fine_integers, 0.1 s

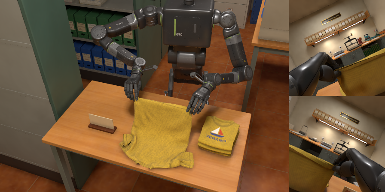R 502 -212 204, 69 15 -71, 72 -15 67, 0, tips 16 42 125, 23 55 127, 3 47 126, -12 47 121, -28 49 109. L 553 77 204, 60 -38 -71, -73 11 -68, 0, tips 16 -40 124, 22 -51 126, 3 -46 125, -13 -47 122, -27 -49 110. Base. Camera 1717 157 1260, -75 -20 -64, -22 98 -5
50222,-21188,20352,19120,17517,9243,0,1621,4238,12463,2255,5477,12687,340,4743,12580,-1247,4669,12115,-2777,4856,10891,55284,7718,20444,-16336,21256,-10418,0,1603,-4010,12433,2209,-5125,12598,339,-4622,12482,-1257,-4658,12172,-2718,-4940,10960,0,0,0

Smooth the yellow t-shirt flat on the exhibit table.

47564,-20690,17830,19206,17714,9140,0,2202,8659,9615,1825,2575,11235,555,3362,11735,-1247,4710,12115,-2770,4855,10891,52621,8108,17838,-16366,21477,-10215,5,2191,-8386,9664,1751,-2304,11088,547,-3457,11749,-1257,-4735,12172,-2713,-4939,10961,0,0,0
